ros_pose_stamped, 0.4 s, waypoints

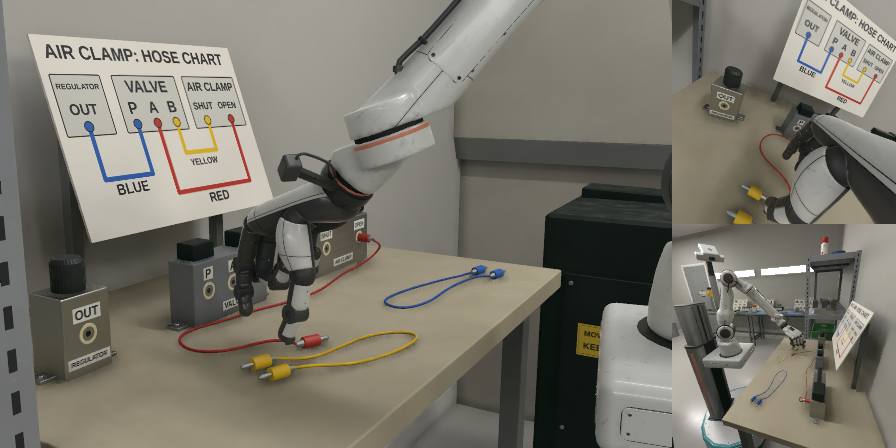R 583 119 57, 16 9 -98, 86 -50 10, 47, tips 21 20 177, 21 113 178, 8 62 105, -14 57 93, -30 56 85. Base. Camera 190 891 338, 35 -92 -19, -93 -36 0
pose: {position: {x: 0.5833, y: 0.1186, z: 0.0571}, orientation: {x: 0.862, y: 0.499, z: 0.093, w: 0.002}}
gripper: {position: 0.0468}
thumb: {thumb_x: 0.0209, thumb_y: 0.0195, thumb_z: 0.1768}
index: {index_x: 0.0212, index_y: 0.1131, index_z: 0.1778}
middle: {middle_x: 0.0083, middle_y: 0.0621, middle_z: 0.1051}
ring: {ring_x: -0.0143, ring_y: 0.0571, ring_z: 0.0935}
little: {little_x: -0.0300, little_y: 0.0559, little_z: 0.0847}
base: {forward: 0.0000, left: 0.0000, turn_left: 0.000}

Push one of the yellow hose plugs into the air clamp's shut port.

pose: {position: {x: 0.5844, y: 0.1212, z: 0.0511}, orientation: {x: 0.860, y: 0.501, z: 0.096, w: 0.000}}
gripper: {position: 0.0464}
thumb: {thumb_x: 0.0210, thumb_y: 0.0196, thumb_z: 0.1768}
index: {index_x: 0.0213, index_y: 0.1125, index_z: 0.1774}
middle: {middle_x: 0.0083, middle_y: 0.0621, middle_z: 0.1052}
ring: {ring_x: -0.0144, ring_y: 0.0571, ring_z: 0.0933}
little: {little_x: -0.0298, little_y: 0.0560, little_z: 0.0848}
base: {forward: -0.0001, left: -0.0002, turn_left: 0.000}
